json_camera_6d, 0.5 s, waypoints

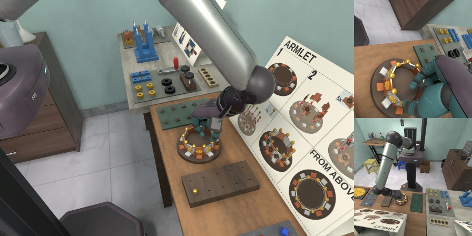R 85 49 660, 14 71 69, -77 -37 53, 10, tips 15 29 124, 15 65 125, 7 43 74, -10 40 66, -21 39 59. Base. Camera 525, -7 -76 -64
{"arm": {"position": [0.085, 0.049, 0.660], "rotation": [-0.628, 0.602, -0.493, -0.766, -0.366, 0.528], "gripper": 0.010, "thumb": [0.015, 0.029, 0.124], "index": [0.015, 0.065, 0.125], "middle": [0.007, 0.043, 0.074], "ring": [-0.010, 0.040, 0.066], "little": [-0.021, 0.039, 0.059]}, "base": [0.000, 0.000, 0.000]}

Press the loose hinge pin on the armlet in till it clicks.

{"arm": {"position": [0.073, 0.057, 0.622], "rotation": [-0.513, 0.653, -0.558, -0.850, -0.295, 0.436], "gripper": 0.010, "thumb": [0.015, 0.029, 0.124], "index": [0.015, 0.064, 0.125], "middle": [0.007, 0.043, 0.074], "ring": [-0.010, 0.040, 0.066], "little": [-0.021, 0.039, 0.059]}, "base": [0.000, 0.001, -0.001]}
